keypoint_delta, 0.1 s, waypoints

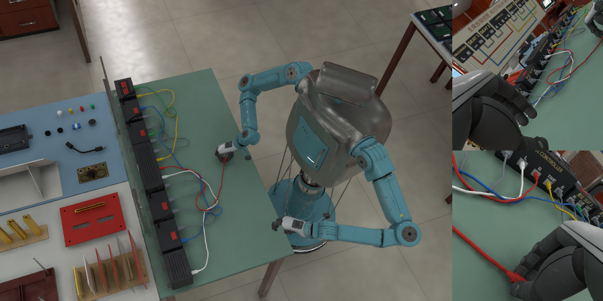R 69 1779 1095, -3 100 -2, -100 -3 9, 8, tips 15 33 125, 21 55 126, 4 57 125. L 297 1613 669, -28 96 10, 90 30 -33, 28, tips 15 -25 125, 21 -68 126, 4 -68 125. Base. Camera 1795, 4 84 54, 100 -4 0

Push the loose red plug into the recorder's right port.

R490480500492500503508500497t502517494i499489496m501495498 L499499499497500502505502500t501500500i500500500m500500500 B500500500
